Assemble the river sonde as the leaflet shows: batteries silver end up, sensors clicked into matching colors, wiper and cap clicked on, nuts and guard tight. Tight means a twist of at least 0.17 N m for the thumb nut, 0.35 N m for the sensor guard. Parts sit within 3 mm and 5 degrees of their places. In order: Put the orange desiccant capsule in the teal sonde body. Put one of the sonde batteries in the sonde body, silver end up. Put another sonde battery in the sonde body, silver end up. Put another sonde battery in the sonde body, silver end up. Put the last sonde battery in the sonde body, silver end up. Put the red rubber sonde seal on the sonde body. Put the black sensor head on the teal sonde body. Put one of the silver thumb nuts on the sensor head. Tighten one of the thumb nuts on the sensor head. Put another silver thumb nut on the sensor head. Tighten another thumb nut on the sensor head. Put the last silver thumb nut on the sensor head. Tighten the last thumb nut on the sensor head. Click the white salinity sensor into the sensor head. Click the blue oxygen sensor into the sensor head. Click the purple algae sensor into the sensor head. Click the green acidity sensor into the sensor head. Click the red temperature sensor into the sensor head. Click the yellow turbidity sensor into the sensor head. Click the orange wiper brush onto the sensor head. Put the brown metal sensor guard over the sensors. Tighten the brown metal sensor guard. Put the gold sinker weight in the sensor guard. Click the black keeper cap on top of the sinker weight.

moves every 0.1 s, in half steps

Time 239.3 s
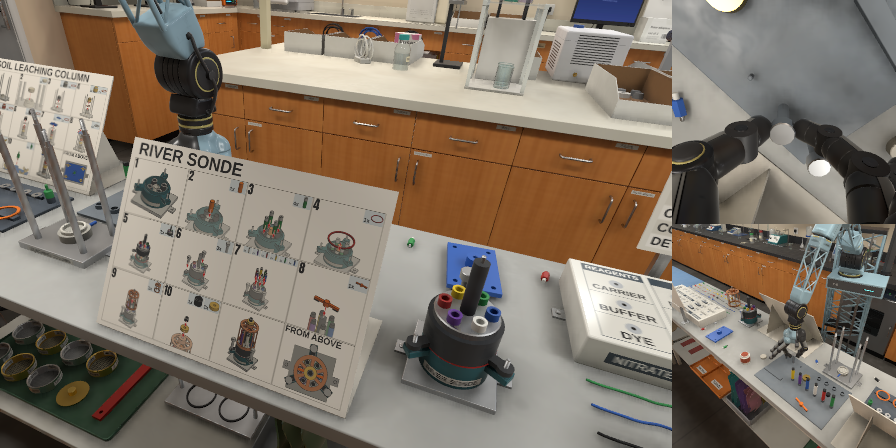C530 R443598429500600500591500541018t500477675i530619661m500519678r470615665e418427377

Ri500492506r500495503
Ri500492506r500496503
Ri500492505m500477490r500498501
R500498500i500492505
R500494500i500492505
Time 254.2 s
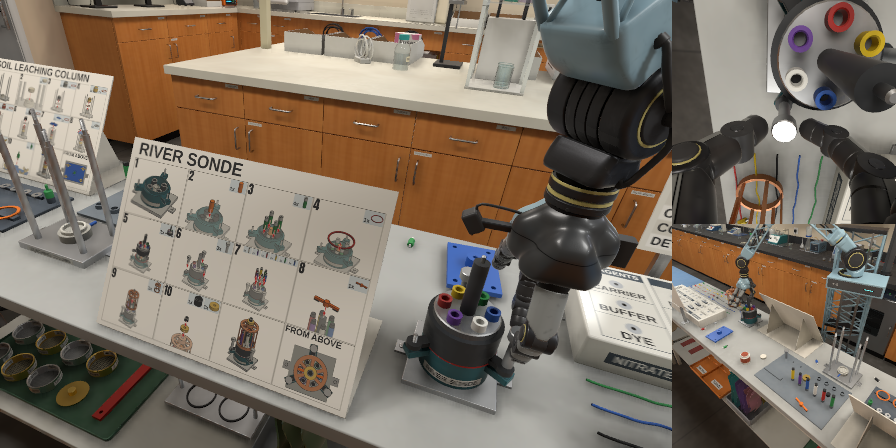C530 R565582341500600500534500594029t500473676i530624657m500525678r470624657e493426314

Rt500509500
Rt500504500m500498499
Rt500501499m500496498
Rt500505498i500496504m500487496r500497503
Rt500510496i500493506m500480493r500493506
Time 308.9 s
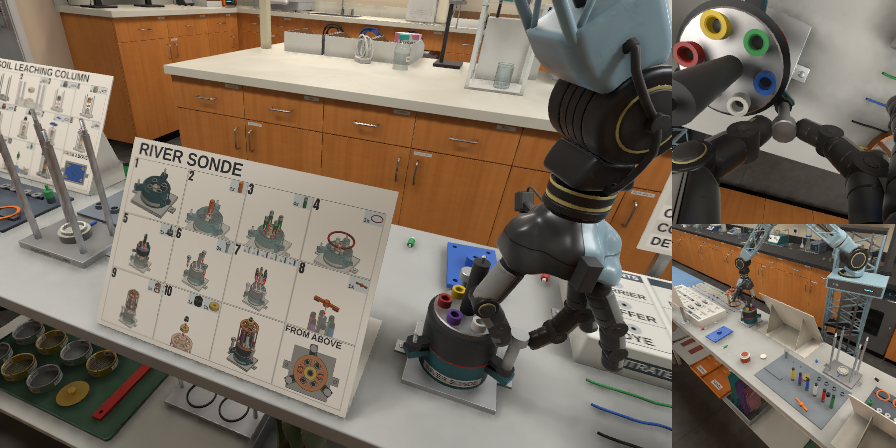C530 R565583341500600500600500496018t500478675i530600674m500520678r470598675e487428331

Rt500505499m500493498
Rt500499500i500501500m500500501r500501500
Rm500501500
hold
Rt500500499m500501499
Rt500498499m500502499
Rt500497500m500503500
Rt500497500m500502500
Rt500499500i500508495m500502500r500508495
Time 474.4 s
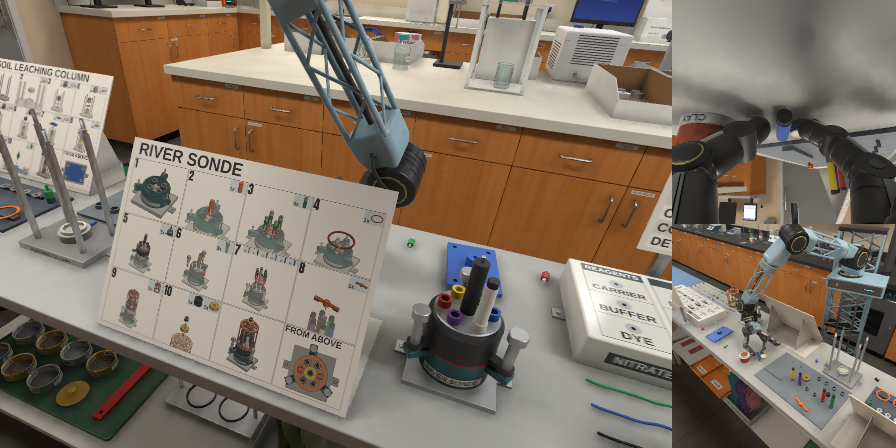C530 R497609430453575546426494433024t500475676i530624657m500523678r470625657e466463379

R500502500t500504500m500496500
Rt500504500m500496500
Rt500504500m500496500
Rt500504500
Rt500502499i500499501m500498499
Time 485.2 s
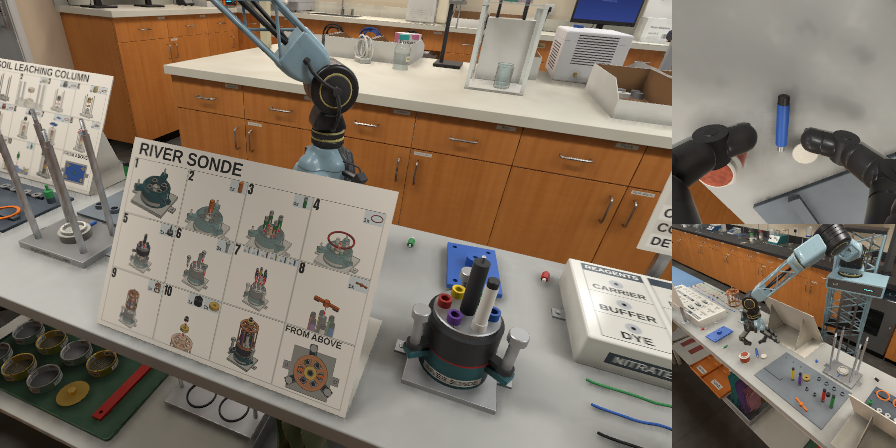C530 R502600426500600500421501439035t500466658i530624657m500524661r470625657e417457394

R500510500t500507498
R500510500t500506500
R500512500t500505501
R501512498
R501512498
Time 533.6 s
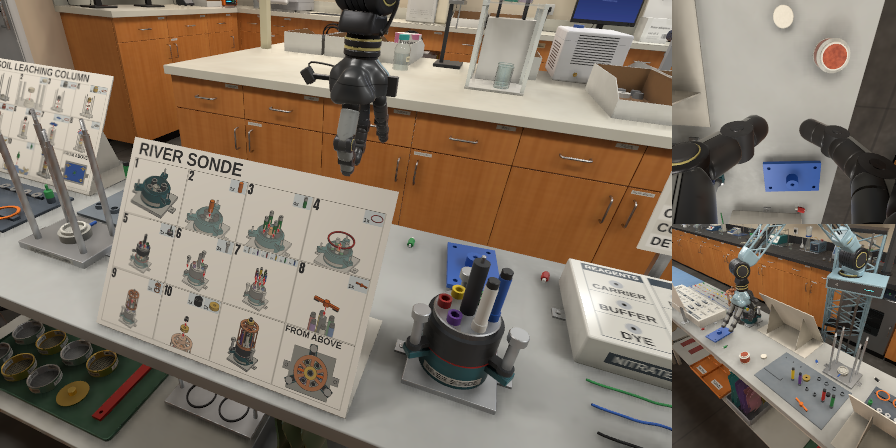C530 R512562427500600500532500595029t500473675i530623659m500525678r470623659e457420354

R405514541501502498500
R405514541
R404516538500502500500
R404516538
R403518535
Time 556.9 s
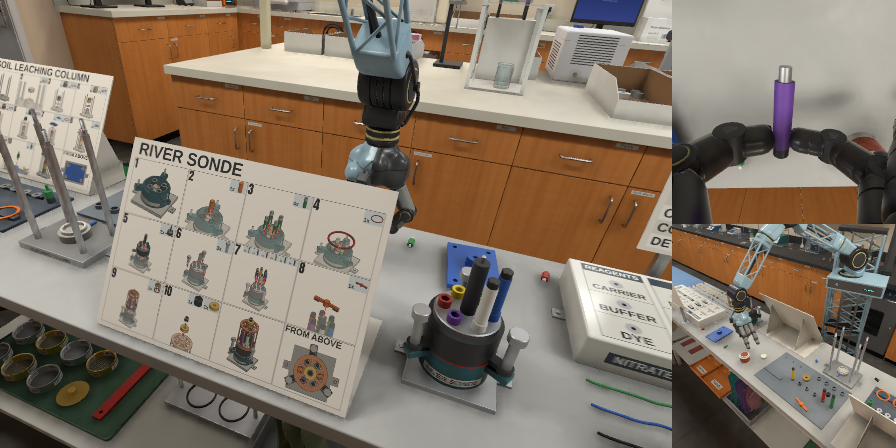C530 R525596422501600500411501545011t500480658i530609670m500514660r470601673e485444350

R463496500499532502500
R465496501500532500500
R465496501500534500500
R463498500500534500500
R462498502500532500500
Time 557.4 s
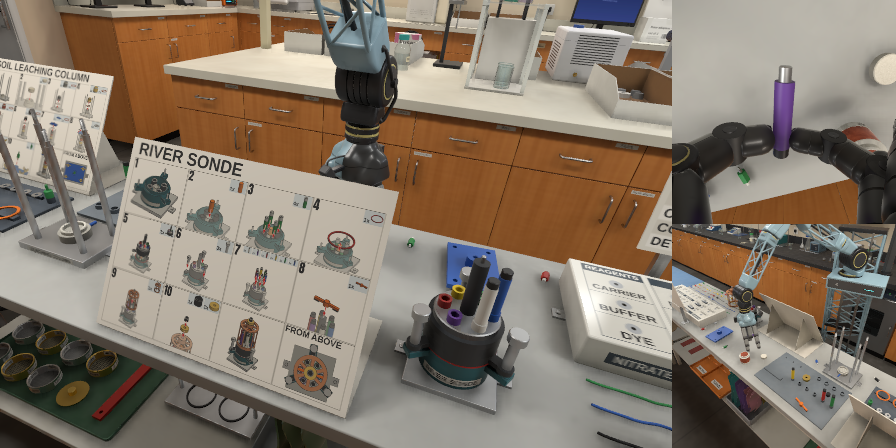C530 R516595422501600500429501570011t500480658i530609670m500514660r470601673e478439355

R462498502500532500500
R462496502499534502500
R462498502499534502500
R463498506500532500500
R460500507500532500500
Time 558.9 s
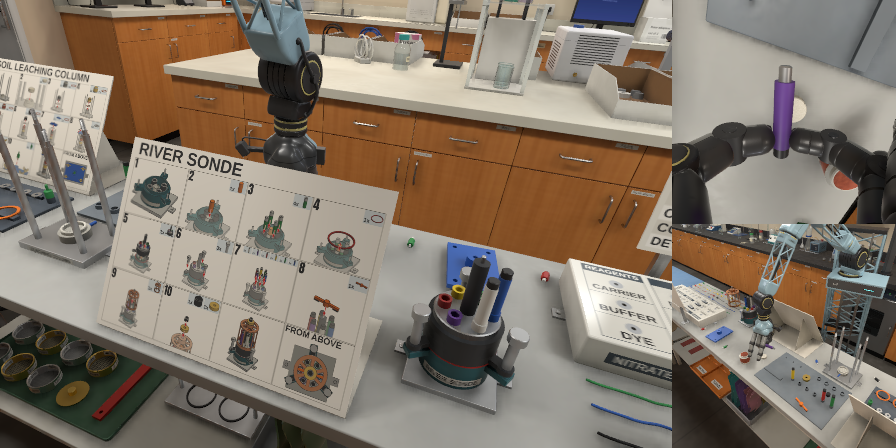C530 R484596430500600504513496599011t500480658i530609670m500514660r470601673e452432369

R457508521504532500500
R460512518504532500500
R464522513504524500500
R475530509504516500500
R487532505504508500500
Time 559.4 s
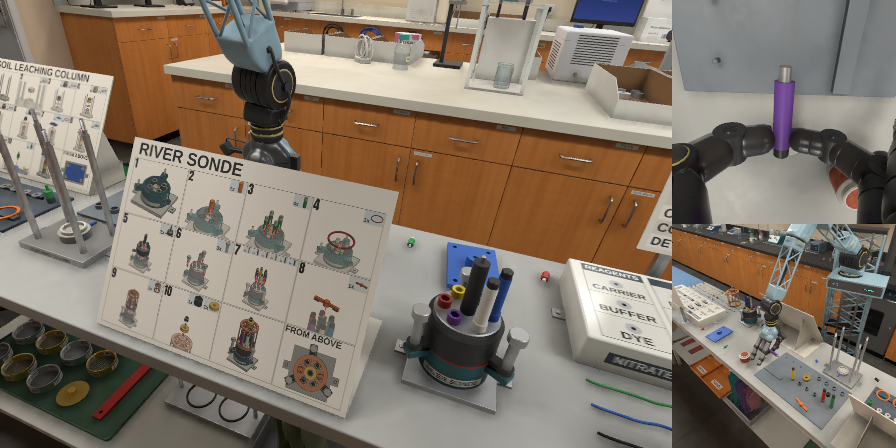C530 R474600435501600508537492593011t500480658i530609670m500514660r470601673e443434374

R492530503504504500500
R496530500
R497530501502502501500
R497528501504502502500
R497528501504502500500
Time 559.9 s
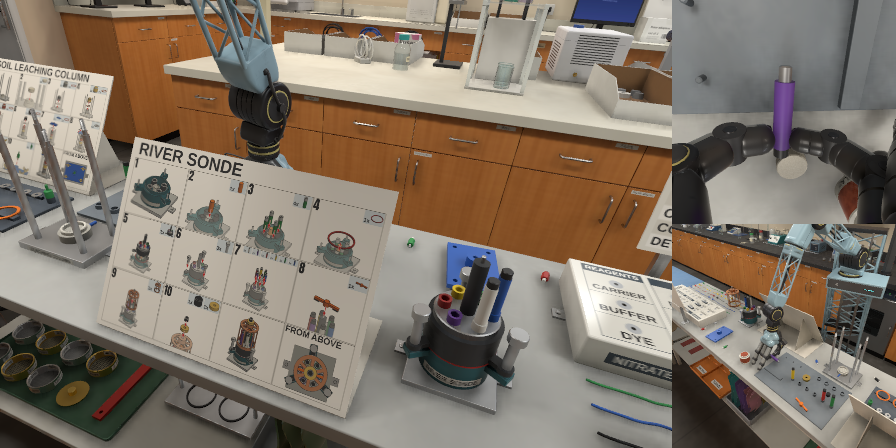C530 R473608435501599510539490591011t500480658i530609670m500514660r470601673e446439377

R497522501503502499500
R497514501m500496499r500498501
R498506499
R500502500
hold
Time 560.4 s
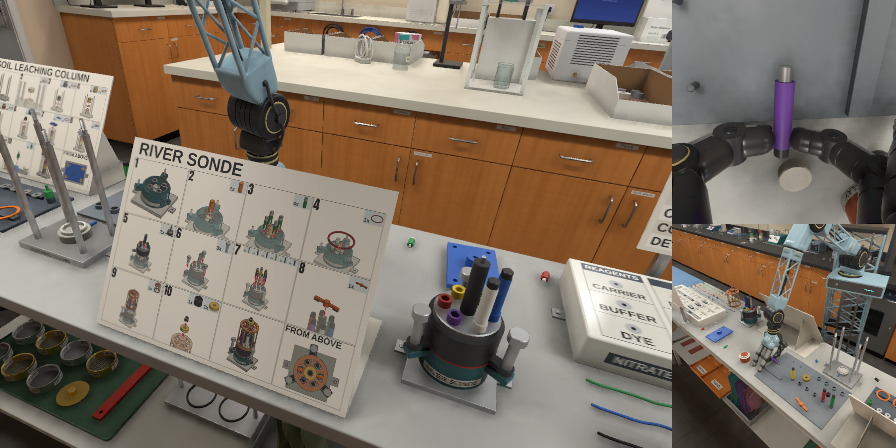C530 R472612435502599512540489591011t500480658i530609670m500515660r470600674e446441378

hold
R501502498
hold
R500502500
hold
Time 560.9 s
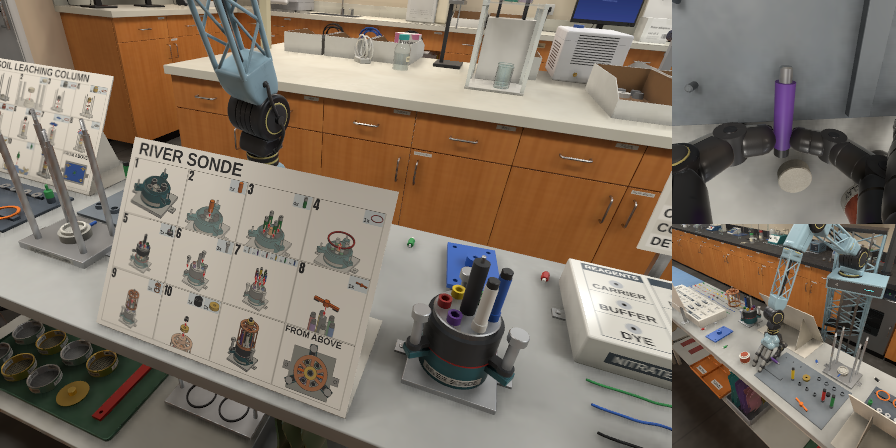C530 R473612435502599512540489591011t500481658i530609670m500515660r470600674e447441378

hold
Rt500502499m500496498
Rt500501500m500499500
Rt500499500i500501500m500501500
hold
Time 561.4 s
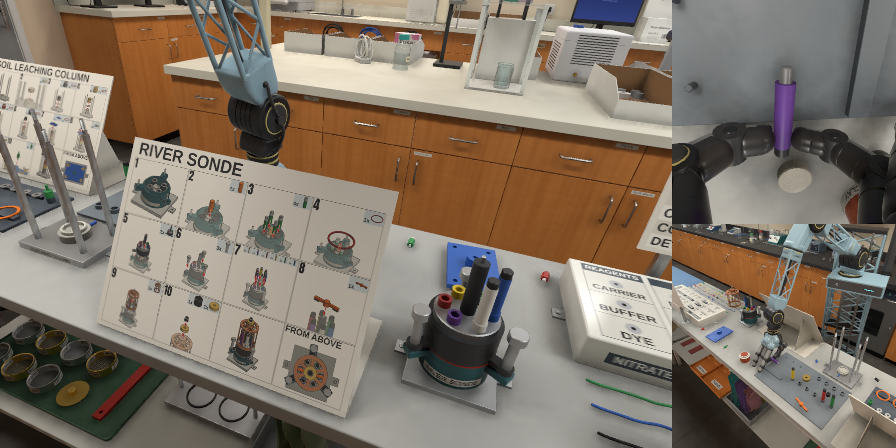C530 R473612435502599512540489591012t500480658i530609670m500516661r470600674e447441378

Rt500499500m500501500
Rt500498500i500499501
Rt500496500i500500501m500503500
Rt500494500i500505497m500507499r500508495
Rt500496500i500509494r500516490
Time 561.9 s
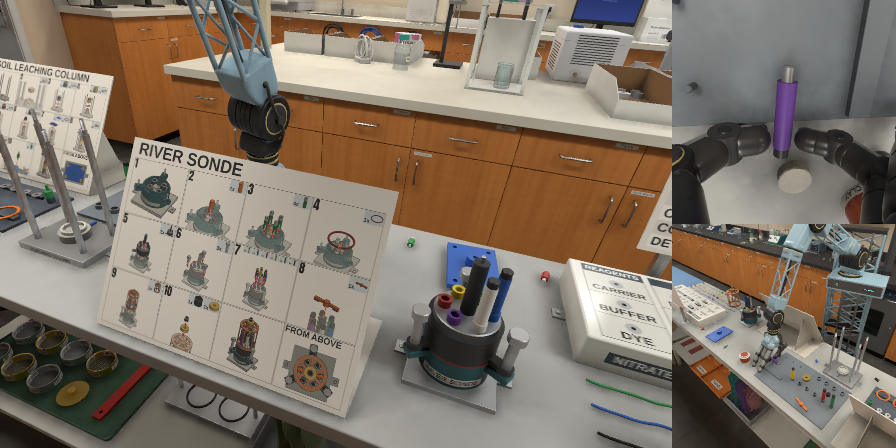C530 R472612435502599512540489591022t500475658i530612668m500521660r470604672e446442378

Rt500499500i500507495m500504500r500518488
Ri500507494m500501500r500515489
Ri500506495r500510493
Ri500507494r500506495
Ri500505495
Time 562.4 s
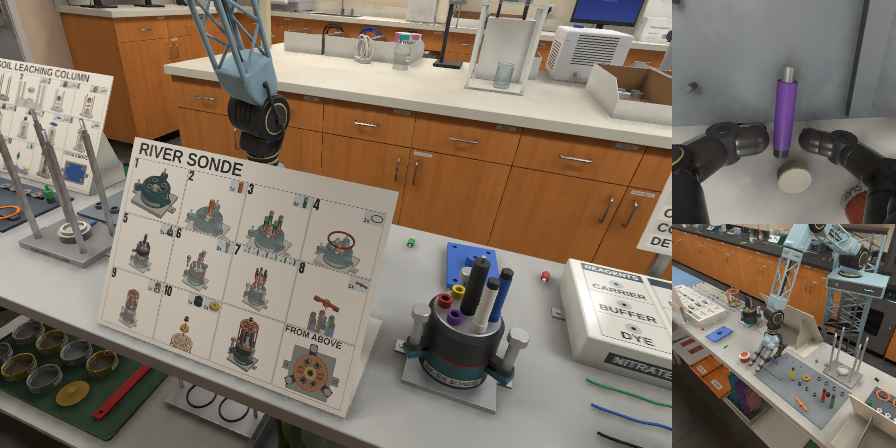C530 R472612435502599512540489591024t500475658i530622659m500523660r470623658e446442378

hold
Ri500503498r500501499
hold
Ri500504497
hold
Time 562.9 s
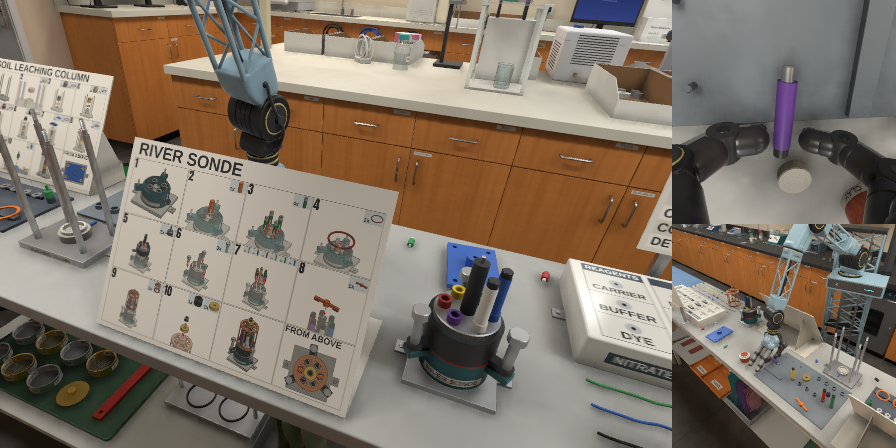C530 R473612435502599512540489591024t500475658i530625656m500523660r470624657e446442378

hold
R500496500
R498490499
R498482499
R501476498
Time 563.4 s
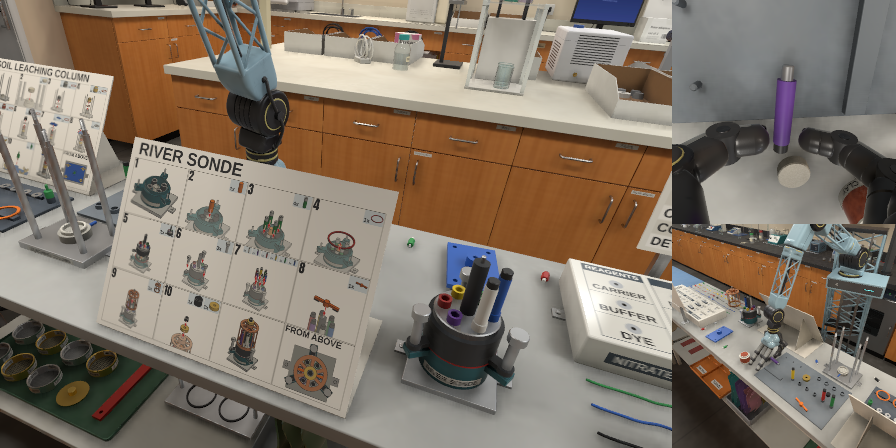C530 R472610435502599512540489591024t500475658i530624658m500523660r470624657e446440377

R502472501500504500500
R500468500497506501500
R497462501493512501500
R501456503490518502500
R501452503488520502500
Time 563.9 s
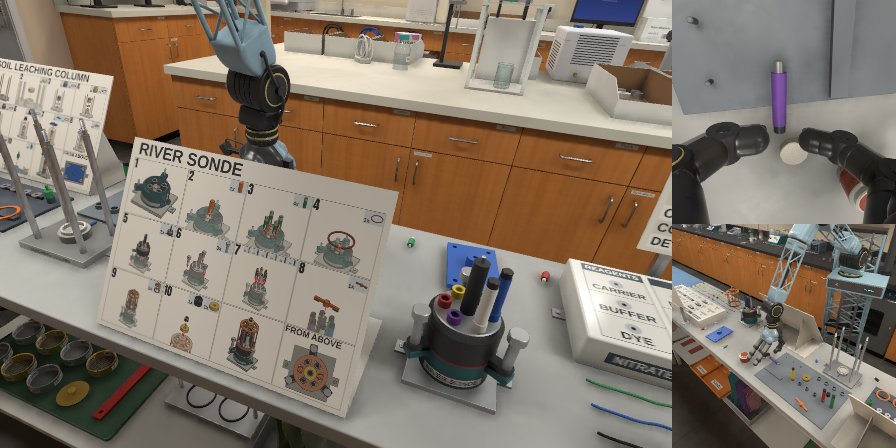C530 R472600436501600507550493587024t500475658i530624658m500523660r470624657e441434376

R502452501488520502500
R497462501488516502500
R499472502491512501500
R500486500496506500500
hold
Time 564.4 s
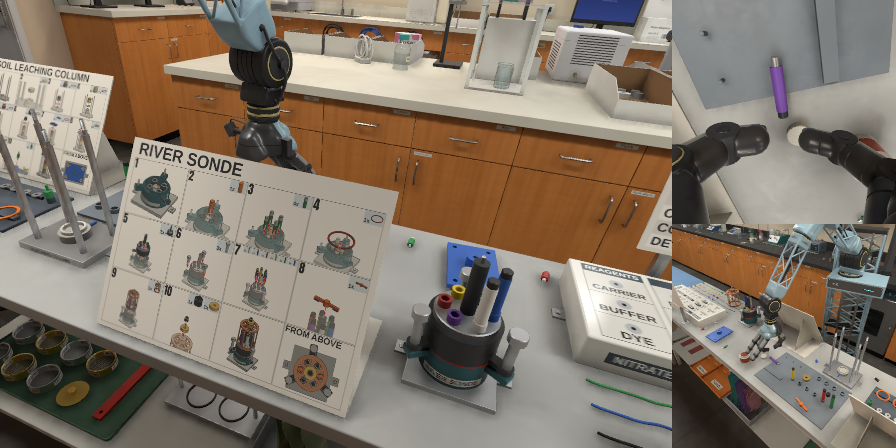C530 R472592435501600500559499581024t500475658i530624658m500523660r470624657e434431376

hold
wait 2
R500500500
Rt500498503m500502503
Rt500484513m500516513
Rt500461521m500541520
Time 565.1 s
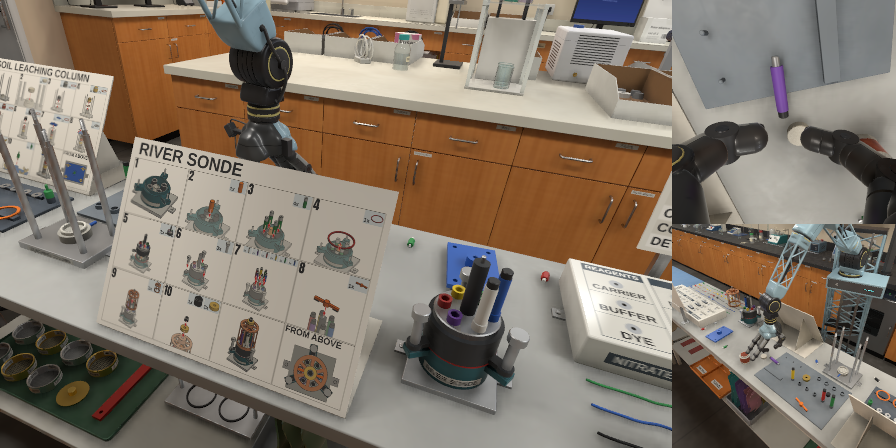C530 R472593435501600500559499581033t500471662i530624658m500528666r470624657e434431376

Rt500445516m500554514
Rt500452506m500547504
Rt500468498m500528498
Rt500483496
Rm500504499
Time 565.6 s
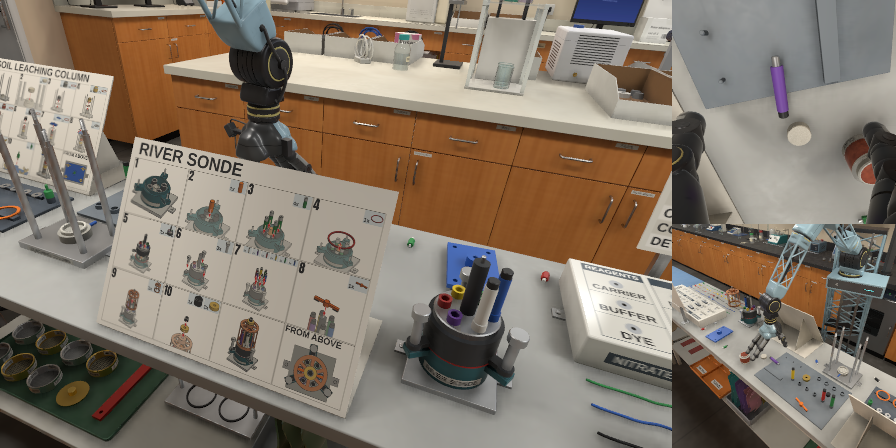C530 R472593435501600500559499581152t500410677i530624658m500590679r470624657e434431376

Rt500497499
R500500500500504500500t500502499m500497499
R500500500500514500500t500506500m500493500
R500500500500524500500t500509500m500491500
R500498500500532500500t500510500m500490500
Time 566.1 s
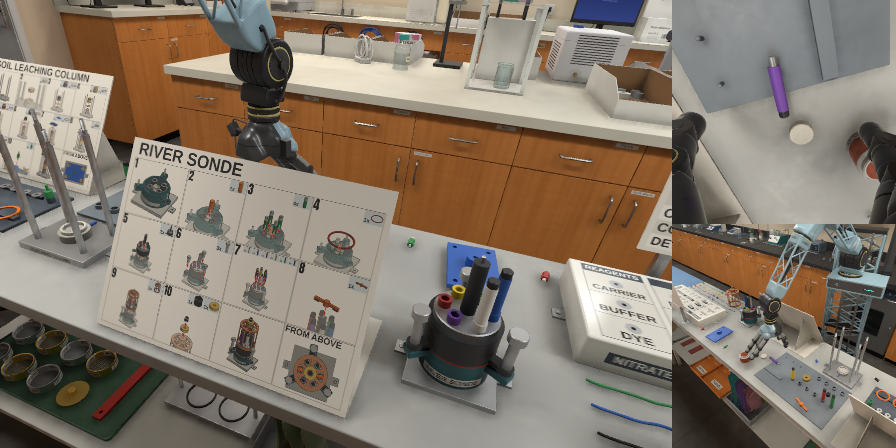C530 R473593435501600500564499577149t500413676i530624658m500585679r470624657e432431377

R500498500500538500500t500510499m500490499
R501498498500540500500t500508499m500490499
R500500500500538500500t500507500m500490500
R502500501500538500500t500506500m500490500
R500500500500538500500t500507500m500489500
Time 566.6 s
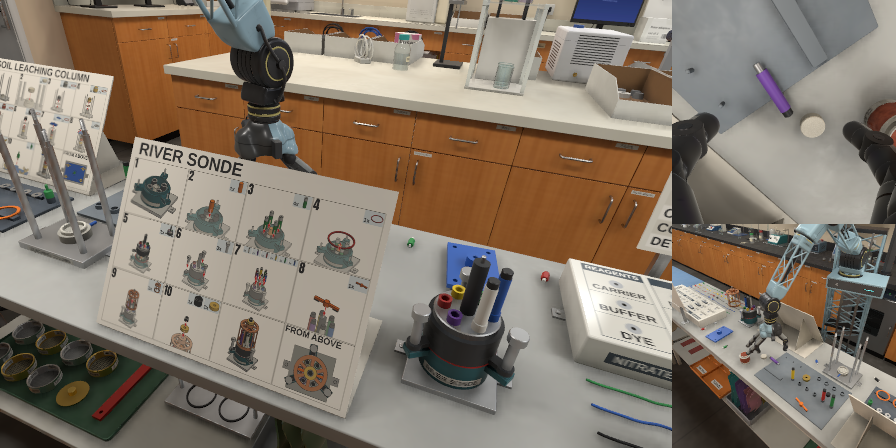C530 R473592435500600500588500547117t500427676i530624658m500566678r470624657e428432379

R500500500500538500500t500508500m500489500
R500500500500538500500t500508500m500489500
R500498500500540500500t500508500m500489500
R500498500500540500500t500508500m500489500
R501500498500538500500t500509499m500489500
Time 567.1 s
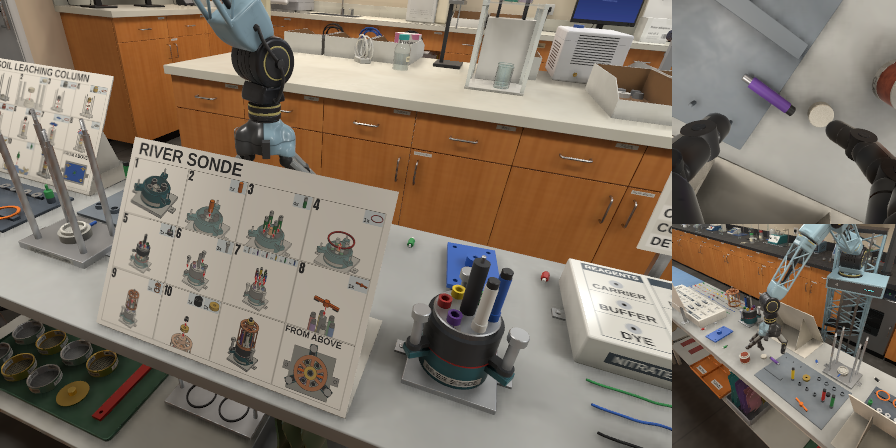C530 R473592435500600500599500513089t500437676i530624658m500549678r470624657e423434381

R501502498500538500500t500509499m500489500
R500500500500538500500t500509500m500488500
R500498500500538500500t500509500m500488500
R500498500500538500500t500510500m500488500
R500500500500540500500t500511500m500489500
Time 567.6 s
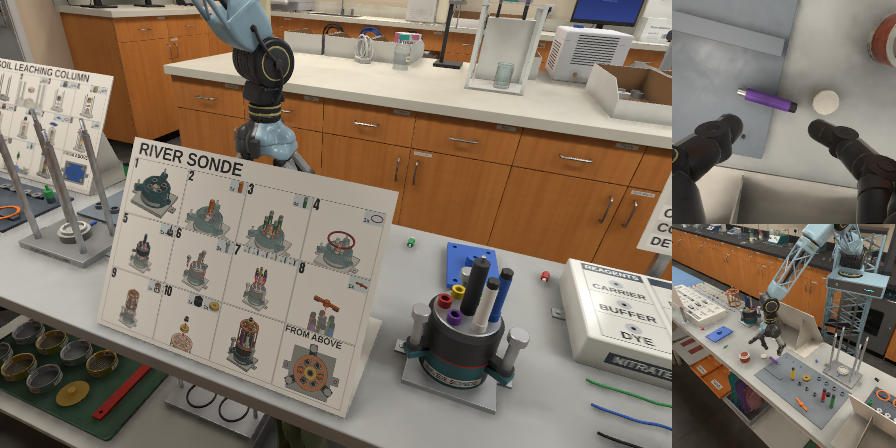C530 R473592435500600500597500478058t500450676i530624658m500532678r470624657e418435382

R502500501498540499500t500512500m500494500
R500500500498538499500t500512500m500495500
R500502500497538501500t500512500m500496500
R500502500497538501500t500512500
R502502501497538503500t500512500
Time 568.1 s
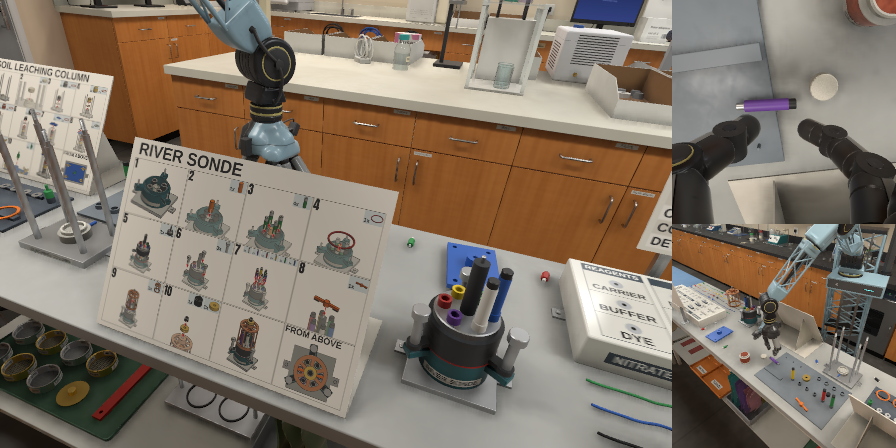C530 R473592435499600498585500447035t500465676i530624658m500523678r470624657e414438385

R500500500497538503500t500502500i500500499m500495499r500499501
R503502499497538503500t500501500i500501499m500499500r500501500
R500502500496538505500t500502500
R500502500495538507500i500503497m500499500r500500501
R502502501495538507500t500505499i500499500m500494498r500495505e496522514
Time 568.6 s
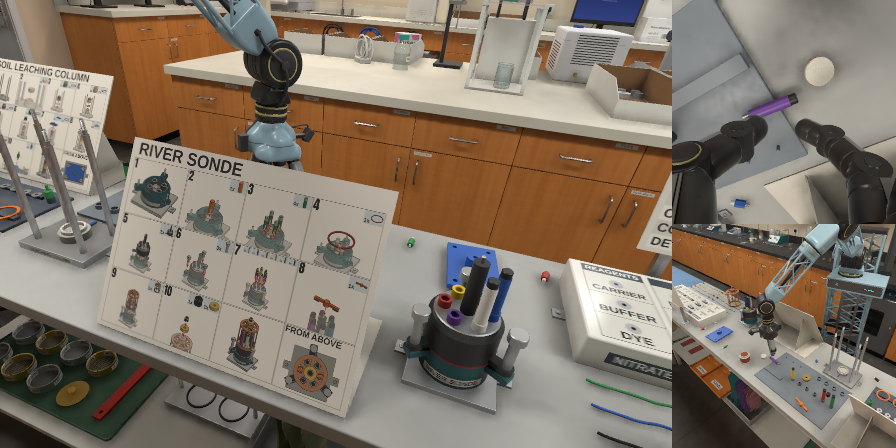C530 R473593435495600496561500421025t500472676i530622659m500521678r470625656e412442388

R503504499494538508500t500502500i500503497m500501500r500499500
R503506499494538510500t500502500i500503497r500501499
R504504500495536511500i500503497
R503506497495536513500i500503497
R503506499496536516500i500503497
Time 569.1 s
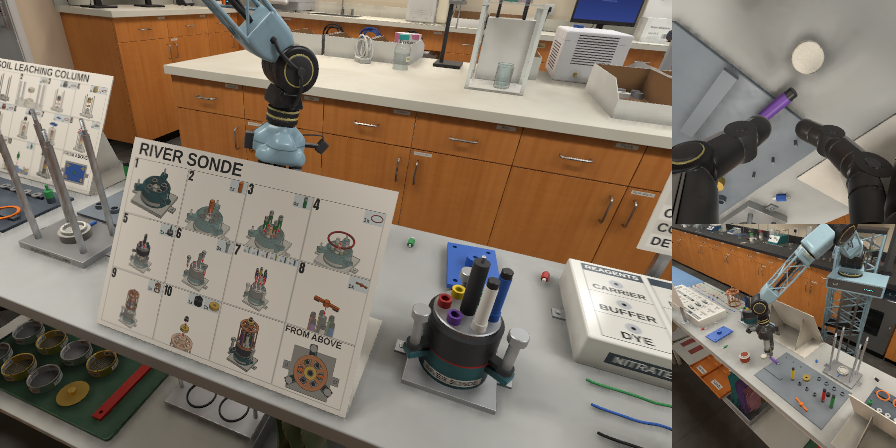C530 R473594434483598494528499404022t500476676i530618663m500521678r470625657e415447390

R504506500497536518500i500507494
R505506498498534521500
R503508497497532523500i500508493
R503510497499532523500i500504496
R503510497501530524500
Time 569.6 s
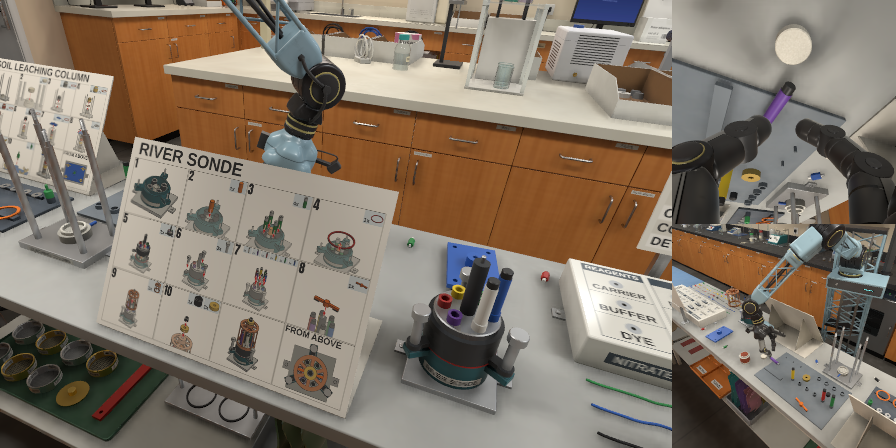C530 R473596434465594499497498400022t500476676i530624657m500521678r470625657e426451390

R506508496503530525500
R503510497504530528500
R503514497506532526500
R504516495506532526500
R502516494507530525500e557520487
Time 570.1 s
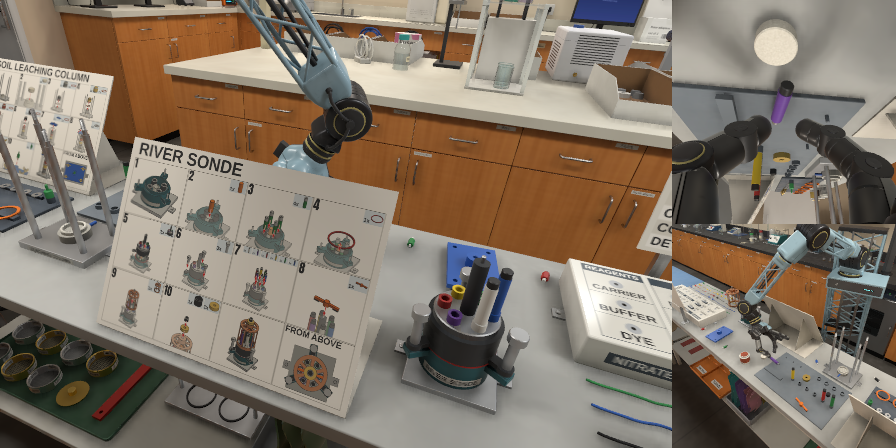C530 R474599434447583515469497405022t500476676i530625656m500521678r470625657e442455387

R502520494509526521500e548520488
R502522496506518516500
R501524498505510509500
R502524501503504503500
R498520499
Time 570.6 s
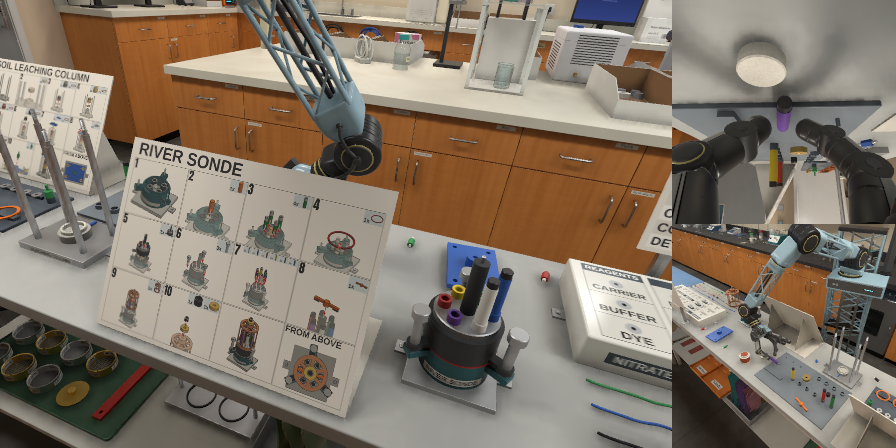C530 R474604434440576526456497410022t500476676i530625656m500521678r470625657e451461386

R498512499
R501508498
hold
hold
hold
hold
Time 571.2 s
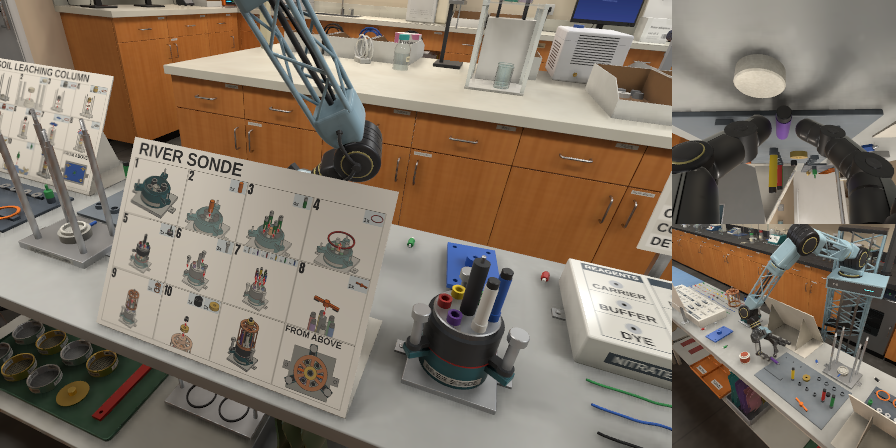C530 R474606433440575527456497410022t500476676i530625656m500521678r470625657e452462386

R500502500
R500506500
R497508501
R500508500
R500506500
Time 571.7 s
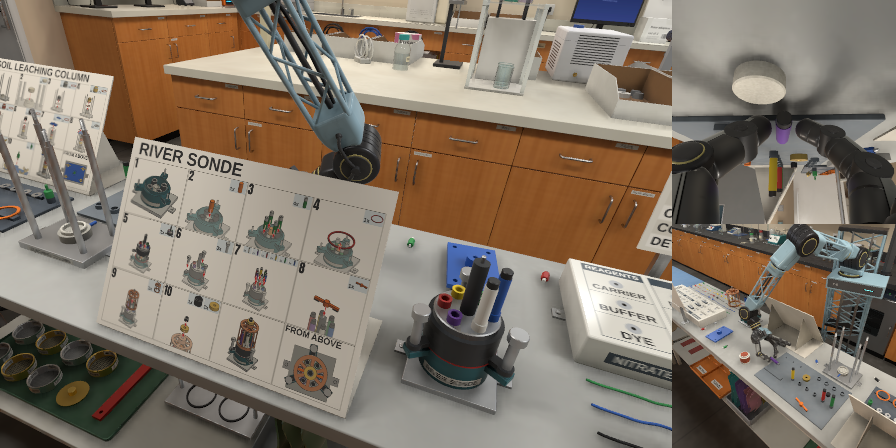C530 R474608434440575527456497410022t500476676i530625656m500521678r470625657e452463386

hold
R500502500
R500502500
R500504500
R500504500
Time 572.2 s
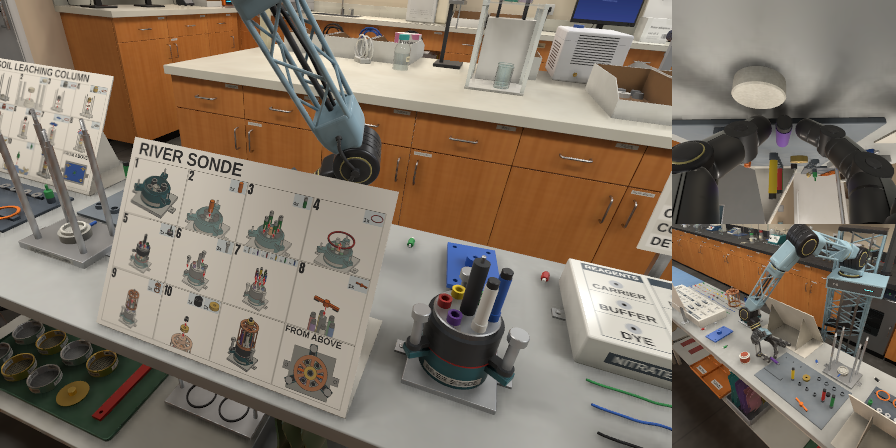C530 R474609434440575527456497410022t500476676i530625656m500521678r470625657e452464386

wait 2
Rt500501500m500499500
Rt500505500m500496500
hold
Rt500505500m500496500
Rt500505500m500496500
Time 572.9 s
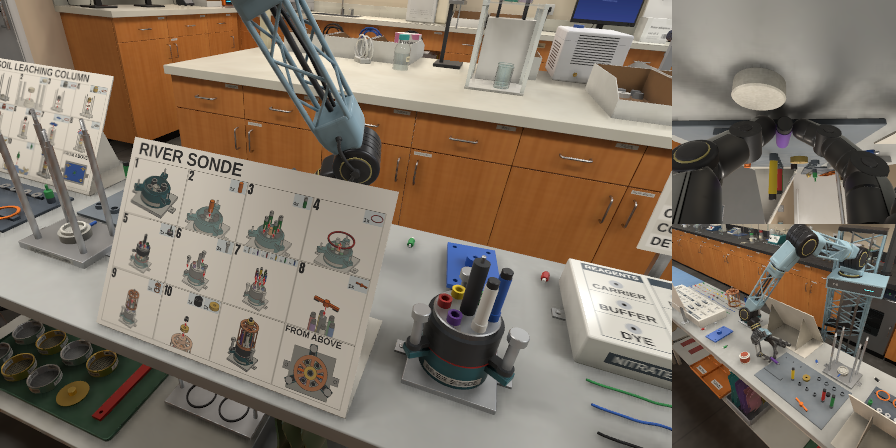C530 R474609434440575527456497410014t500480676i530625656m500518678r470625657e452464386

Rt500502500m500496500
Rt500504498i500498502m500493497r500498502
Rt500509496i500493506m500485493r500494505
Rt500511495i500493506m500482492r500493506
Rt500506497i500492506m500490496r500493506
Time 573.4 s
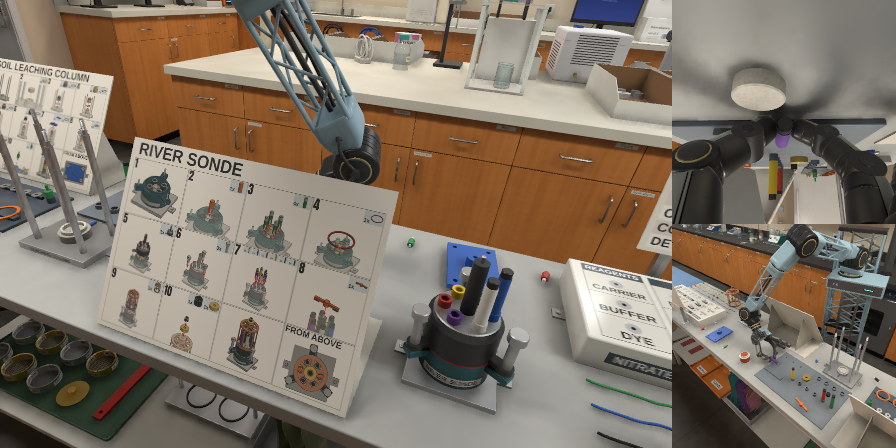C530 R474609434440575527456497410010t500482675i530619662m500516677r470619662e452464386

Rt500506498i500492506r500492506
Ri500492506r500492506
Rt500507498i500492505m500489496r500492506
Rt500510496i500492505m500485494r500492505
R499498502t500512495i500492505m500483492r500495503
